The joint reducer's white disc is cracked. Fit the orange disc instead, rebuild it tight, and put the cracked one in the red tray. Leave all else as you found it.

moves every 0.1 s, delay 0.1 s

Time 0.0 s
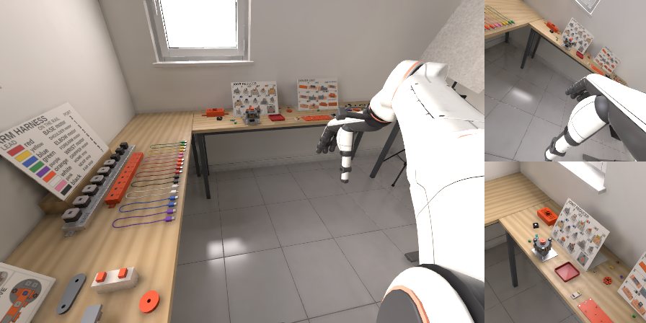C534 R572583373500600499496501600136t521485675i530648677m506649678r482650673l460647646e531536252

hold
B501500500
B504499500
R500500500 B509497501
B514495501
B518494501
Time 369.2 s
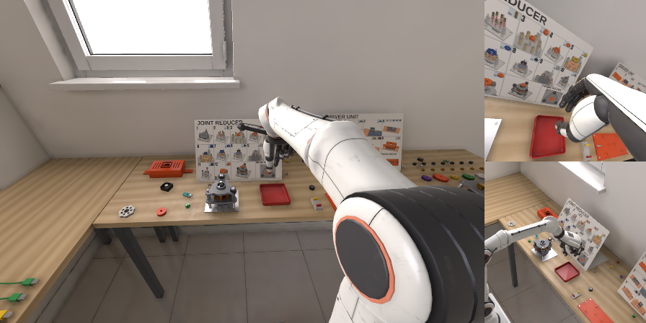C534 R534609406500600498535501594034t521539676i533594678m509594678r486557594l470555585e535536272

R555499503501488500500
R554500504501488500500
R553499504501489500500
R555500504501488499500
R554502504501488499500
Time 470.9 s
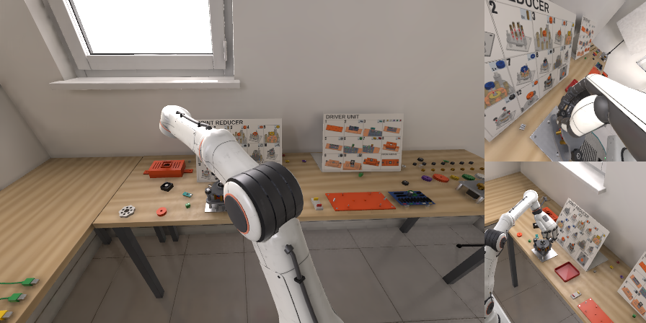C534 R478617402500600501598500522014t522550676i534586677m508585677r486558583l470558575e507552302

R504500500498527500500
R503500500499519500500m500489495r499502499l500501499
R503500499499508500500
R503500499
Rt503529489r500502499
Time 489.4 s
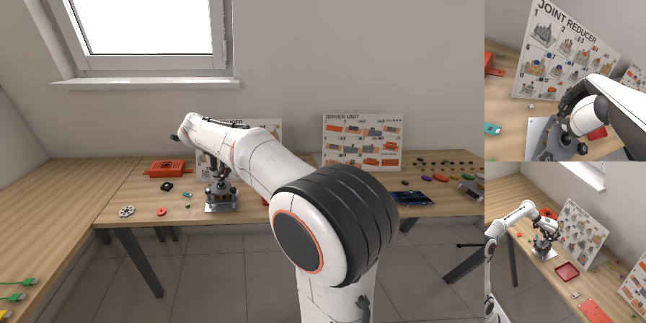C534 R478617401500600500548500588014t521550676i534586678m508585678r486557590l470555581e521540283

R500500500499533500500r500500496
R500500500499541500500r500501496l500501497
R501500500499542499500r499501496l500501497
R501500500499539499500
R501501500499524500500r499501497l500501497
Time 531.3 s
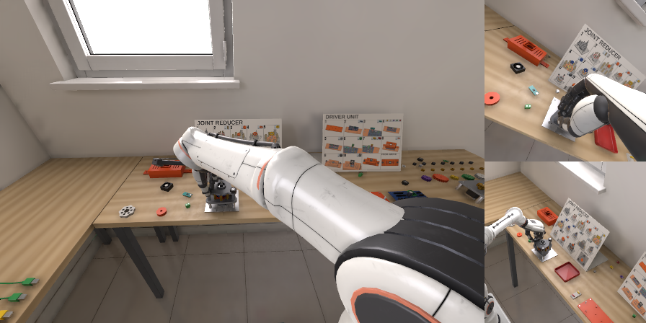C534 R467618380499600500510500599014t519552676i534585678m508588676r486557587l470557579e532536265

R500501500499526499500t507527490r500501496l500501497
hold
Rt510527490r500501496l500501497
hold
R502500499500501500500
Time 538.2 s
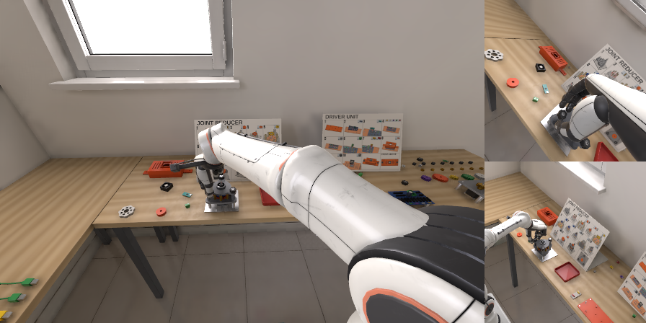C534 R467618380501600500462500593033t521539677i533594678m508594677r486557594l469555585e534536263

R501500499
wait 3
Rm501501501
hold
Rm500502501
Rm500502501
hold
Rt500503500i500498500m500498501
Rt500505500i500496500m500495500
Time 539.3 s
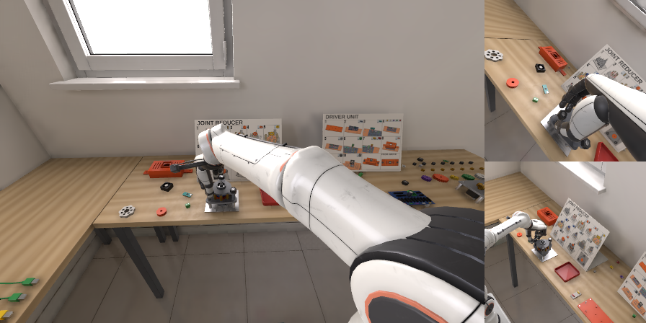C534 R467618380500600501463500593033t521539677i533594678m509593678r486557594l469555585e534536263

Rt500505500i500496500
Rt500504500i500496500m500494500
Rt500504500i500496500m500495500
Rt500504500i500496500m500501500
Rt500504500i500495500m500501500
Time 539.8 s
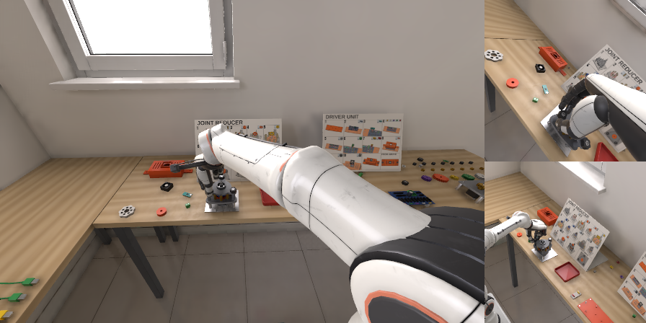C534 R467618380500600501463499593021t521545677i533588678m509588678r486557594l469555585e534536263

Rt500504500i501500500
Rt501509497i499495498m500494498r500500498l501501499
Rt502520493i498490496m499488496r500500496l501501496
R501501499500502500500t503529489i497485495m499484494r500500496
R501501499499510501500t503528489r500500496l501501496
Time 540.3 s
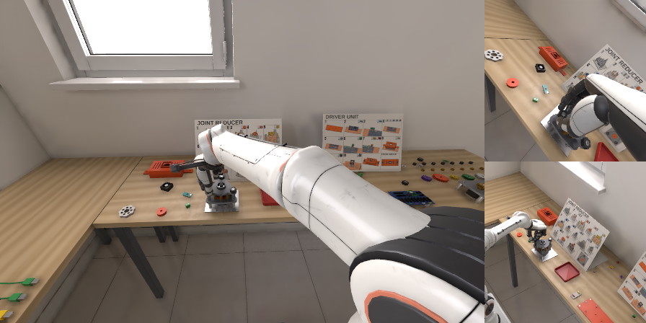C534 R467618380500600501463500593015t521550676i533585678m509587677r486557591l470556582e534536263

R500501499499520501500i498486495r500500496l501501496
R500501499499524500500m499485494r500500496
R500502498499526499500t506528490r500501496l500501497
R500502499499532499500t508528490i497488496r500501496l500501497
R501502499499539500500
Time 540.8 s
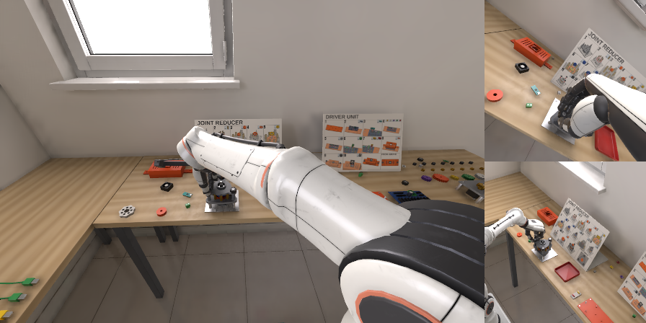C534 R467618380500600501503499600013t517551676i534583677m509587677r486557585l470557577e533536264

R501502499499533500500t510527490r499501496l500501497
R501502499499517499500
hold
R503502498t511527490m499483493r500502499l500501499
hold
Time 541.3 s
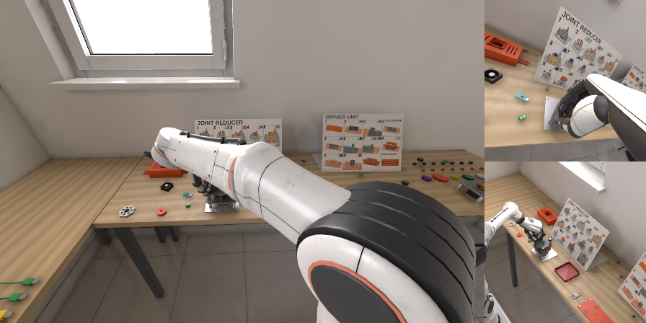C534 R466618380500600501539499592013t517551675i534582677m509588677r486558581l469559573e526537271

hold
Rt506515495i498494498m500490497
Rt500501500i500499500m500499500r500499500
Rt500499500i500501500m500501500
Rt500499500i500502500m500502500
Rt500498500i499502500m500502500
Rt500498500i499503500m500503501
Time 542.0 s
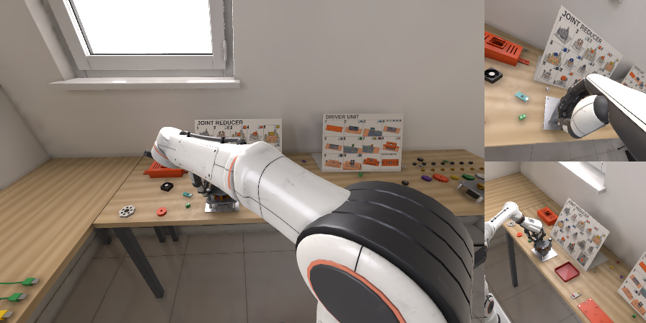C534 R467618380500600501539499592017t517549676i535584677m508589677r486559580l469560573e526537271

Rt502490500i500509500m500509501r500499503l501497503
Rt503485501i500516500m500517501r500498509l500499505
Rt503485501i499519500m501522501l500499506
Rt502490500i499510500m501522501r500499505l500499503
Ri500502500m500520502r500500503l500499502
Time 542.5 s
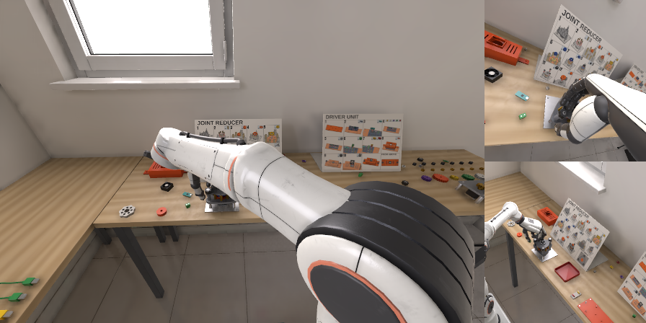C534 R466618380500600501539499592047t520533677i534604678m509599675r486557588l469558578e526537271

Rt501498500m500518503r500500503l501498505
R504499501l501498504
R504494501m499515504r500500503l501499504
R504489501499501501500m498508502
R504484501m498506502
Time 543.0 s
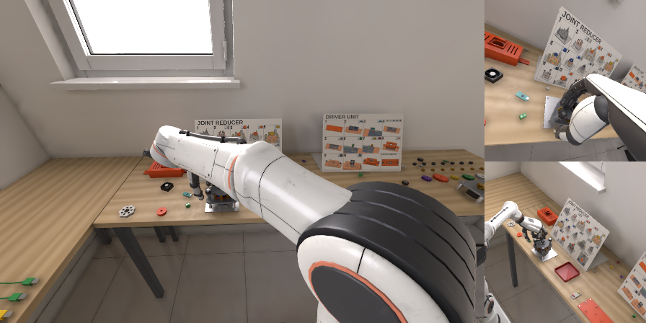C534 R466616380500600501539499592058t521530677i534603678m511614678r486557593l470555584e526537271

R496484499500499500500m497501501
R481485497500496500500m498495500
R464488496500491500500m500488499
R453494495500487500500m501487499
R449499494500486500500m501491499
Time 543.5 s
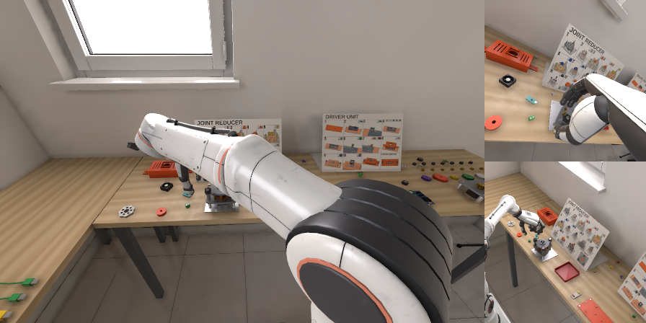C534 R455609379500600500530500596055t521530677i534603678m508610679r486557593l470555584e524537272

R446499494500485501500
R446499495500485501500
R446500495500485501500
R454509495500487502500
R467526496500492502500
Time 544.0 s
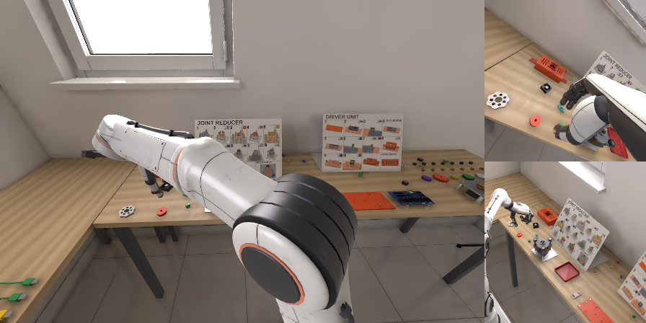C534 R426610377502600500503500600052t521530677i534603678m509603678r486557593l470555584e512541279

R483539498501496502500
R494543499
R500538499
R501530500
R502519500
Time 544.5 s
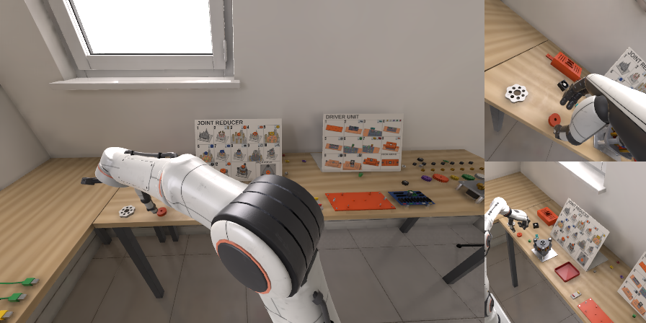C534 R419631376501600500497500600052t521530677i534603678m509603678r486557593l470555584e506544283

R502508500
R501500499500500501500
R501499499
hold
hold
hold
